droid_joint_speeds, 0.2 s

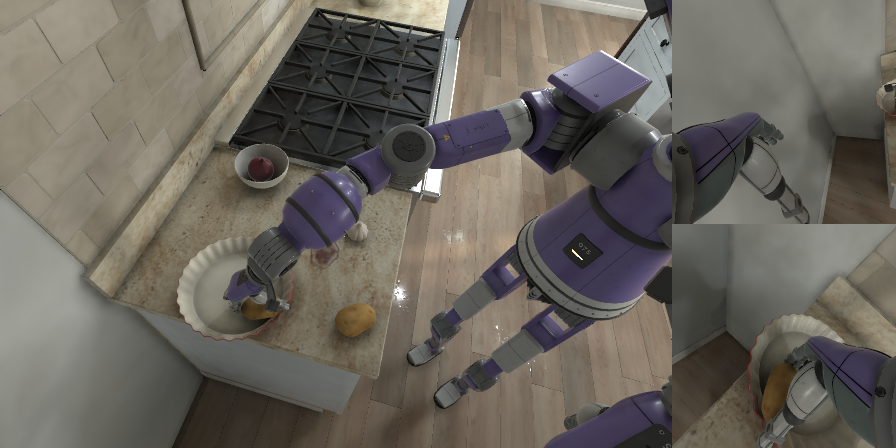R joints 92 21 -106 34 -96 60 -126, 634 -266 47, -23 16 -96, 79 -55 -28, 96, tips 15 -12 123, 21 105 124, 4 106 125, -12 107 122. L joints 109 41 -63 101 71 -102 53, 490 150 405, 0 0 -100, -100 0 0, 96, tips 15 12 123, 21 -106 124, 4 -106 125, -13 -107 122. Torso joints 530. Camera 678 55 801, -32 -47 -82, -86 50 5

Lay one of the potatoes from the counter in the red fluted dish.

[-0.01, -0.01, 0.00, 0.00, 0.00, -0.01, 0.01, 0.19, 0.000, 0.057, 0.004, 0.000, -0.053, 0.004, 0.000, -0.045, 0.000, 0.000, -0.043, 0.000, 0.00, 0.00, 0.00, 0.00, 0.00, 0.00, 0.00, 0.00, 0.000, 0.000, 0.000, 0.000, 0.000, 0.000, 0.000, 0.000, 0.000, 0.000, 0.000, 0.000, 0.000]
